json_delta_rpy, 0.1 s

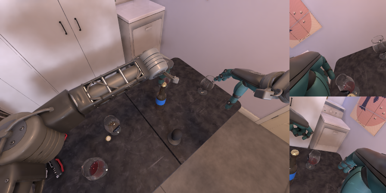R 405 -366 373, 14 9 -99, 96 -25 11, 96, tips 15 -12 123, 21 106 124, 4 106 125, -13 107 122. L 590 -221 300, 13 -9 -99, -71 69 -15, 30, tips 16 -16 107, 16 -78 107, 6 -43 74, -10 -40 66. Base. Camera 229 -19 724, 55 -15 -82, -27 -96 0

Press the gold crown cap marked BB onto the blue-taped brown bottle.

{"left": {"position": {"x": -4.9, "y": 3.9, "z": 6.9}, "rotation": {"roll": -2.3, "pitch": -2.7, "yaw": 0.0}}}
